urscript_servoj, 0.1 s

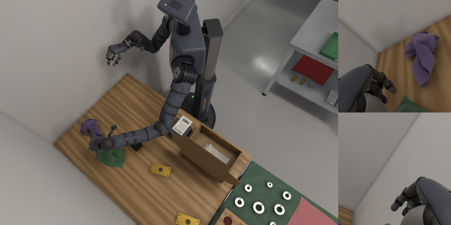R joints 26 8 -31 137 11 -71 19, 483 19 322, 57 43 -70, 61 35 71, 13, tips 15 27 124, 15 66 125, 7 44 74, -10 41 66, -21 39 59. L joints 32 35 8 74 52 -82 -40, 605 447 109, 5 -2 -100, -89 44 -6, 29, tips 15 -17 124, 15 -76 125, 7 -44 74, -10 -41 66, -21 -39 59. Torso joints 732. Base. Camera 183 918 1386, -1 -45 -89, -99 11 -5
servoj([0.4552, 0.1415, -0.5495, 2.3919, 0.1835, -1.2436, 0.3316]) # right
rq_move(221) # right
set_thumb([0.015, 0.027, 0.124]) # right
set_index([0.015, 0.066, 0.125]) # right
set_middle([0.007, 0.044, 0.074]) # right
set_ring([-0.010, 0.041, 0.066]) # right
set_little([-0.021, 0.039, 0.059]) # right
servoj([0.5646, 0.6111, 0.1434, 1.2880, 0.9160, -1.4290, -0.6994]) # left
rq_move(179) # left
set_thumb([0.015, -0.017, 0.124]) # left
set_index([0.015, -0.076, 0.125]) # left
set_middle([0.007, -0.044, 0.074]) # left
set_ring([-0.010, -0.041, 0.066]) # left
set_little([-0.021, -0.039, 0.059]) # left
set_torso([0.732])
set_base([0.000, 0.000, 0.0000])

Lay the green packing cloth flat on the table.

set_index([0.015, 0.067, 0.125]) # right
set_middle([0.007, 0.043, 0.074]) # right
set_ring([-0.010, 0.041, 0.067]) # right
set_little([-0.021, 0.039, 0.060]) # right
servoj([0.5771, 0.6107, 0.1360, 1.2631, 0.9245, -1.4270, -0.7254]) # left
rq_move(180) # left
set_thumb([0.014, -0.017, 0.124]) # left
set_index([0.015, -0.077, 0.125]) # left
set_middle([0.007, -0.044, 0.073]) # left
set_little([-0.021, -0.039, 0.058]) # left
